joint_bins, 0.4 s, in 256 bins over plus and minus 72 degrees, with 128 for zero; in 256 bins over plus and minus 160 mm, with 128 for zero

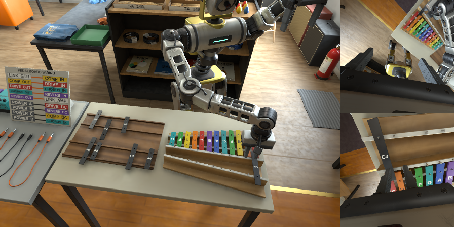R joints 77 8 -77 53 -107 91 72, 564 -60 104, 1 0 -100, -47 -88 0, 28. L joints 147 21 -106 68 -42 115 -130, 385 122 537, 0 0 -100, 0 -100 0, 110. Torso joints 442. Base. Camera 944 -542 852, -67 24 -70, 34 94 0

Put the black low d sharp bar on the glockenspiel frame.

123 162 131 169 131 132 134 69 128 128 128 128 128 128 128 255 128 128 128 128
